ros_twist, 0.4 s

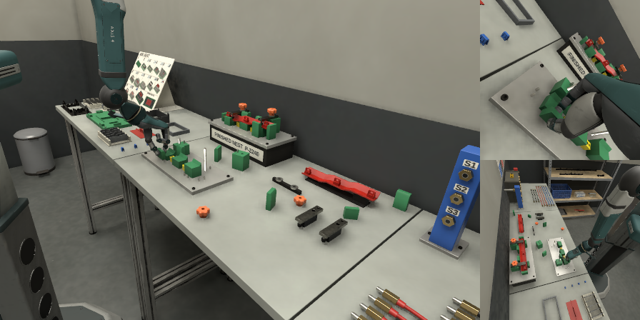R 254 -413 32, -8 -13 -99, 56 -83 6, 3, tips 16 33 124, 16 58 125, 7 45 62. Base. Camera -729 -553 445, 90 -12 -42, -12 -99 3

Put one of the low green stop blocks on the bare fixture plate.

twist: {linear: {x: 0.000, y: 0.000, z: 0.000}, angular: {x: 0.00, y: 0.00, z: 0.00}}
gripper: {position: 0.010}
thumb: {thumb_x: -0.001, thumb_y: -0.018, thumb_z: 0.002}
index: {index_x: -0.003, index_y: 0.017, index_z: 0.002}
middle: {middle_x: 0.000, middle_y: 0.000, middle_z: 0.000}
cmd_vel: {linear: {x: 0.000, y: 0.000}, angular: {z: 0.000}}
